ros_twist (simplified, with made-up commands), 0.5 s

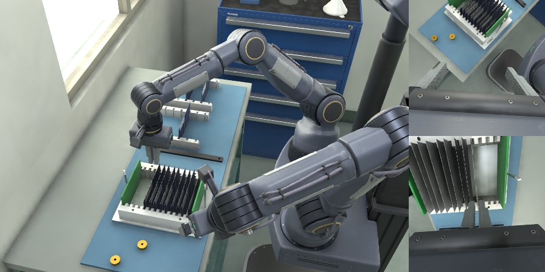R 525 90 155, 0 0 -100, 100 -1 0, 6. L 309 352 272, 33 -42 -85, -79 -61 0, 110. Base. Camera 197 908 1058, 16 -72 -68, -98 -22 0

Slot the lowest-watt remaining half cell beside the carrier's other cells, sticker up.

right_twist: {linear: {x: 0.007, y: -0.223, z: 0.015}, angular: {x: 0.00, y: 0.00, z: 0.00}}
right_gripper: {position: 0.020}
left_twist: {linear: {x: 0.000, y: -0.001, z: 0.000}, angular: {x: 0.00, y: 0.00, z: 0.00}}
left_gripper: {position: 0.110}
cmd_vel: {linear: {x: 0.000, y: 0.000}, angular: {z: 0.000}}
